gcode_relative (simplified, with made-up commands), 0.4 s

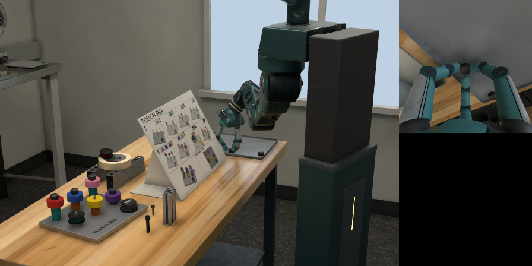R 533 -329 26, 0 0 -100, -74 -68 0, 24, tips 0 -22 152, 17 10 151, -17 10 151. Base. Camera -832 1318 780, 65 -69 -31, -73 -68 -1

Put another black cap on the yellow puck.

G91 G1 X0.1 Y-0.2 Z-4.9 A0.0 B0.0 C0.0 S33.5
